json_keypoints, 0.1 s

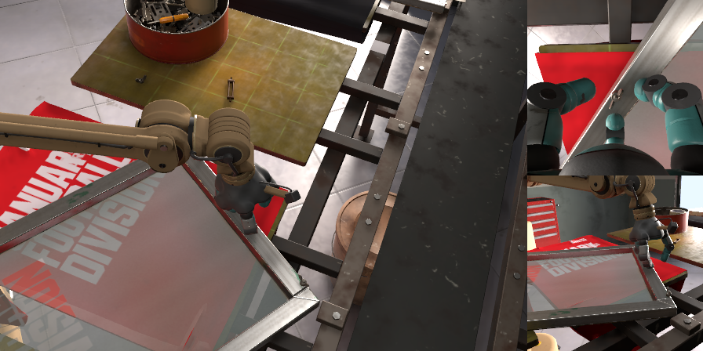R 801 -317 60, 17 -8 -98, -96 -23 -15, 45, tips 0 -33 119, 29 17 120, -29 16 120. Camera 542 -850 1001, 27 52 -81, 92 -39 6
{"arm": {"points": [780.4, -307.2, 177.9, 832.5, -309.0, 65.0, 769.9, -324.3, 55.2], "thumb": [0.0, -33.0, 119.4], "index": [28.6, 16.5, 119.6], "middle": [-28.6, 16.5, 119.9]}}

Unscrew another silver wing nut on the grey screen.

{"arm": {"points": [779.5, -306.7, 176.4, 826.2, -309.8, 62.6, 774.4, -322.5, 54.5], "thumb": [0.0, -26.0, 119.4], "index": [22.6, 13.5, 119.6], "middle": [-21.6, 12.5, 119.9]}}
